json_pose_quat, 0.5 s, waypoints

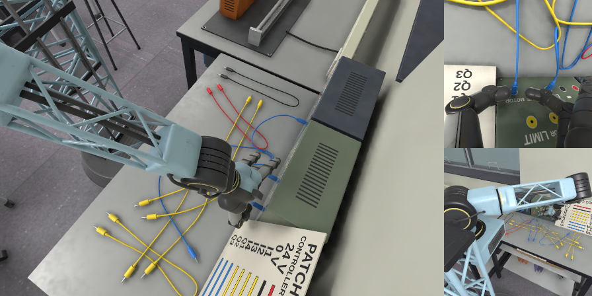R 838 -272 79, 38 18 -91, 3 98 21, 24, tips 0 -25 158, 30 122 159, 0 23 160, -30 122 159. Camera 811 -469 712, -15 44 -89, 93 37 3
{"arm": {"position": [0.838, -0.272, 0.079], "rotation": [0.190, 0.034, 0.976, 0.099], "gripper": 0.024, "thumb": [0.000, -0.025, 0.158], "index": [0.030, 0.122, 0.159], "middle": [0.000, 0.023, 0.160], "ring": [-0.030, 0.122, 0.159]}}

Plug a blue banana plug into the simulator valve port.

{"arm": {"position": [0.776, -0.257, 0.130], "rotation": [0.189, 0.235, 0.952, 0.055], "gripper": 0.025, "thumb": [0.000, -0.026, 0.159], "index": [0.030, 0.125, 0.157], "ring": [-0.030, 0.124, 0.157]}}
